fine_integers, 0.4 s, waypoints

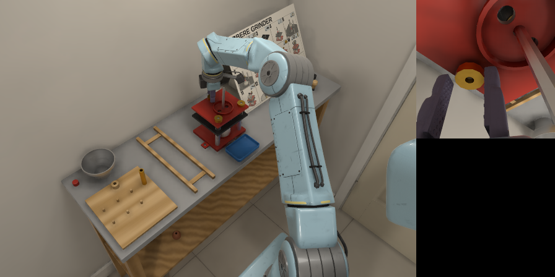R 638 -277 953, 0 0 -100, -85 53 0, 35. Base. Camera 19 331 1705, 49 -46 -74, -69 -73 0
63848,-27710,95325,15176,-27468,11,3477,0,0,0

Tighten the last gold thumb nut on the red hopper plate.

63642,-29036,95319,24730,-19315,49,3477,-5,1,2
